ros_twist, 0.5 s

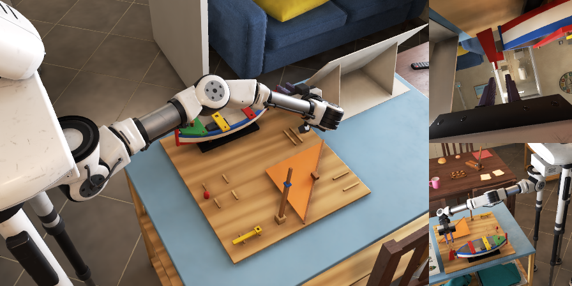R 918 166 162, 2 96 -28, -100 3 4, 22. Base. Camera 243 -632 1073, 30 58 -76, 88 -47 -1

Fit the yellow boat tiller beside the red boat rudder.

twist: {linear: {x: -0.113, y: -0.135, z: 0.098}, angular: {x: -0.66, y: 0.59, z: -0.72}}
gripper: {position: 0.035}
cmd_vel: {linear: {x: 0.000, y: 0.000}, angular: {z: 0.000}}
